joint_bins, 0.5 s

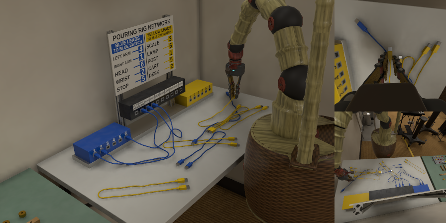R joints 56 36 28 75 0 41 43, 399 -549 59, 0 0 -100, -99 15 0, 14. Torso joints 252. Base. Camera -66 1212 864, 40 -80 -44, -90 -42 -6

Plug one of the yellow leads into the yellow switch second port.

118 123 127 130 128 133 72 15 128 128 128 128
